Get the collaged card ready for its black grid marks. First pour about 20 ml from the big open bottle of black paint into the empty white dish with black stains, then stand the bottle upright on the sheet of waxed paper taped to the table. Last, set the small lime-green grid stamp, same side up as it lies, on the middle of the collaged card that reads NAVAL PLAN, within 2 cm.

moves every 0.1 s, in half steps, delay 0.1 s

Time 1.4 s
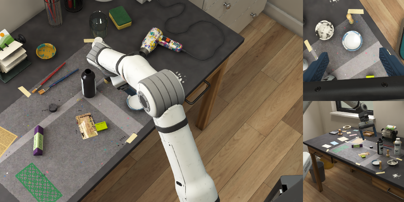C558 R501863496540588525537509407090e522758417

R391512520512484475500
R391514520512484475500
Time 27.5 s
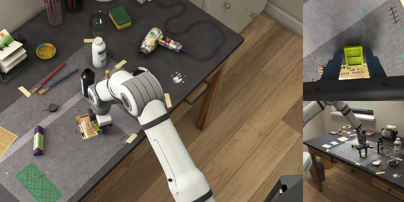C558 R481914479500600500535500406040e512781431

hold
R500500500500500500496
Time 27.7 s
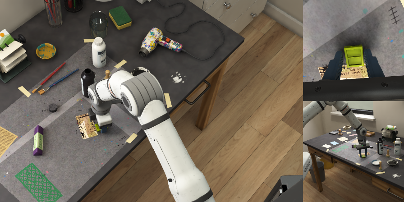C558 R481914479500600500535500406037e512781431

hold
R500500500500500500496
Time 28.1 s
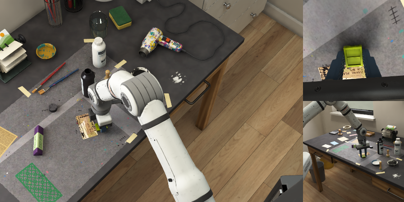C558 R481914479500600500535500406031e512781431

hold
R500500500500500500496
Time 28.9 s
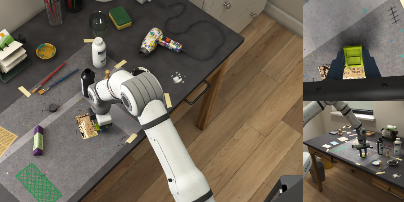C558 R481913479500600500535500406030e512781431

R468464502
R449478503
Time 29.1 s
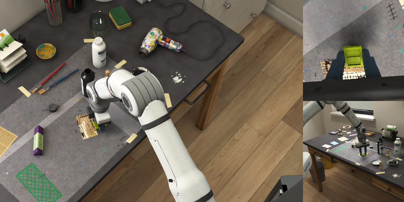C558 R479909479500600500535500406030e512779429

R440496504
R451506502
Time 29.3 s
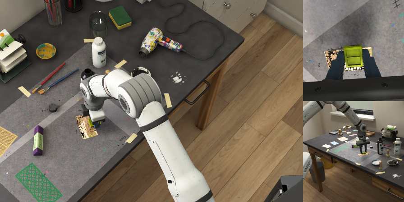C558 R473907479500600500535500406030e510779428

R468504502
R486500500
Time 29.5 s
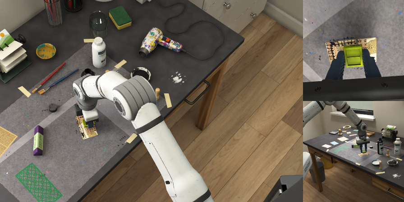C558 R468908480501600500535500406030e507782428

hold
hold
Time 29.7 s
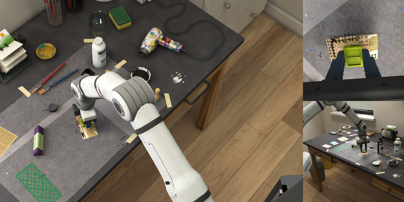C558 R467908480500600500535500406030e506782428

hold
R501512502
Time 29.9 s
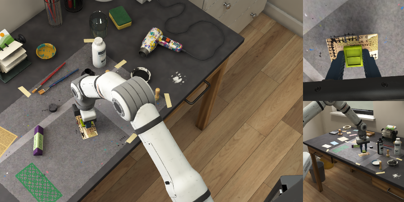C558 R467908480500600500535500406030e506782428

R499522503
R501528502
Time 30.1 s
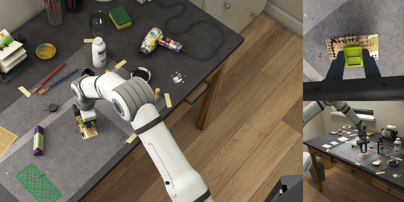C558 R467910480500600500535500406030e506783428

R501522502
R501514502
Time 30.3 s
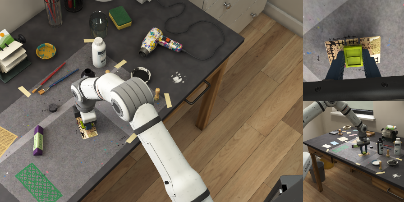C558 R467912480500600500535500406030e506785429

hold
hold
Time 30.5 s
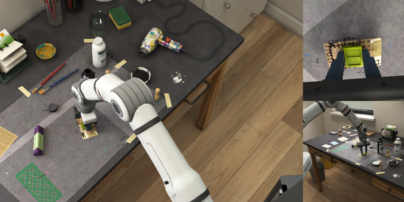C558 R467914480500600500535500406030e505786429

hold
R499500498500500500521
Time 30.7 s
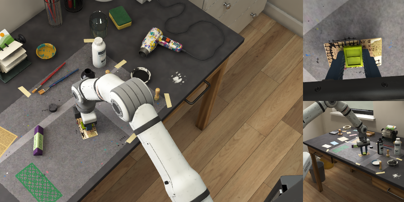C558 R467914480500600500535500406030e505786429

hold
R500500500
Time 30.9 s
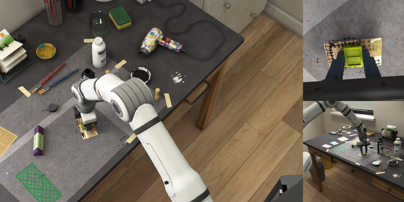C558 R467914480500600500535500406033e505786429

hold
hold
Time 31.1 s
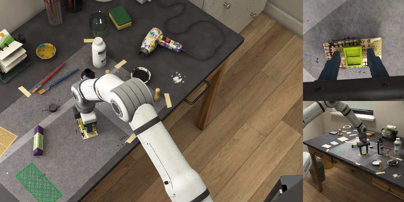C558 R467914480500600500535500406051e505786429

hold
R500494500
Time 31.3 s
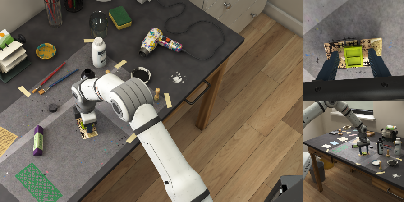C558 R467914480500600500535500406051e505786429

R500484500
R500466500
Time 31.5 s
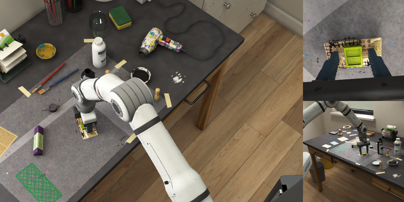C558 R467913480500600500535500406051e505786429

R502446499
R500426500
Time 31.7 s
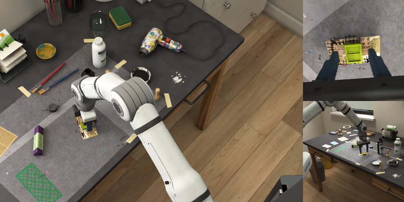C558 R467909480500600500535500406051e506784428

R500412500
R499410498
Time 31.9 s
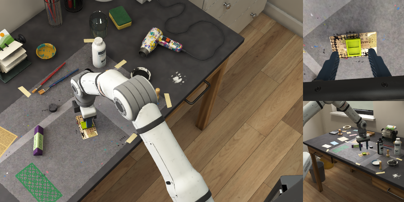C558 R467901480500600501535501406051e507779426

R501416497
R500434500
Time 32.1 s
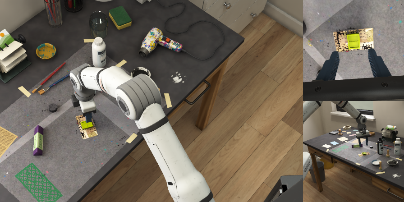C558 R467892480500600501535501406051e510774424

R501456502
R500476500
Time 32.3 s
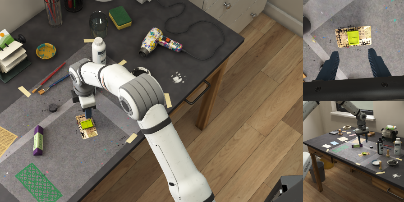C558 R467885480500600501535501406051e511770421

hold
hold
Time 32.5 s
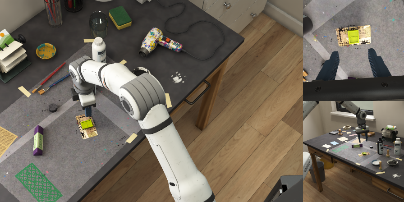C558 R467884480500600501534500406051e512768420

hold
hold
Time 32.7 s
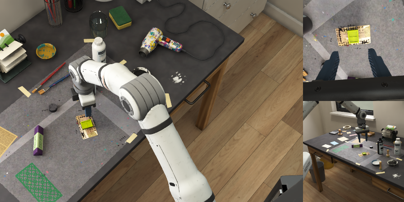C558 R467884480500600500534500406051e512768420

hold
hold
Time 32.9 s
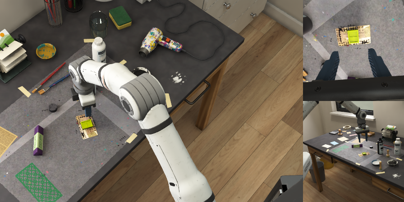C558 R467884480500600500535500406051e512768420

hold
hold
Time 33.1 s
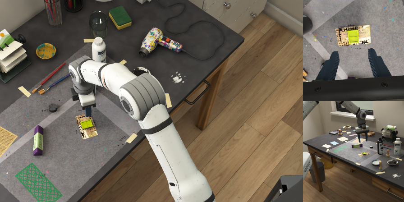C558 R467884480500600500535500406051e512768420

hold
hold
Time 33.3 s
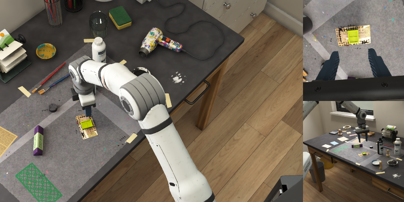C558 R467884480500600500535500406051e512768420

hold
hold
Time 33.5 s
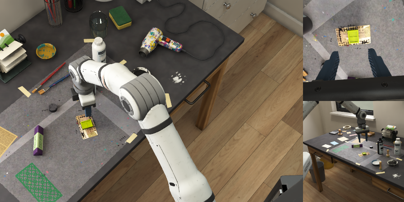C558 R467884480500600500535500406051e512768420

hold
hold
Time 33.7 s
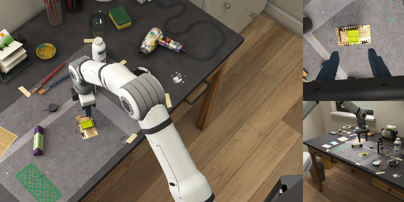C558 R467884480500600500534500406051e512768420

hold
hold
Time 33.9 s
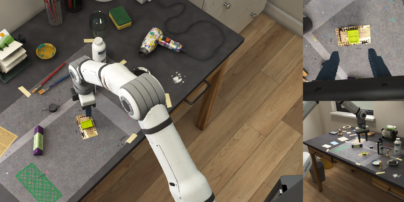C558 R467884480500600500534500406051e512768420

done
